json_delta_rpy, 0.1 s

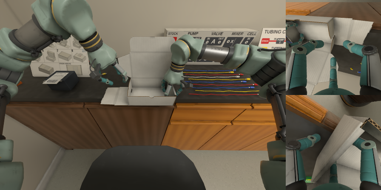R 501 -143 21, 0 6 -100, 0 100 6, 60, tips 0 -44 146, 30 18 146, -30 18 146. L 462 110 149, 26 -25 -93, -45 82 -35, 55, tips 0 35 146, 30 -17 147, -31 -18 147. Base. Head 0 43. Camera 109 0 379, 73 0 -69, 0 -100 0

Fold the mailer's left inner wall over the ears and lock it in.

{"right": {"position": {"x": -0.1, "y": -0.1, "z": -5.6}, "grip": 0.46, "index": {"index_x": 1.1, "index_y": 0.2, "index_z": -0.3}, "middle": {"middle_x": -1.1, "middle_y": -0.7, "middle_z": 0.0}}, "left": {"position": {"x": 7.6, "y": -15.7, "z": 0.9}, "rotation": {"roll": 2.8, "pitch": -2.7, "yaw": 0.4}, "grip": 0.26, "thumb": {"thumb_x": 0.0, "thumb_y": -5.5, "thumb_z": -1.1}, "index": {"index_x": -7.1, "index_y": 4.1, "index_z": -1.9}, "middle": {"middle_x": 7.7, "middle_y": 4.9, "middle_z": -1.9}}}
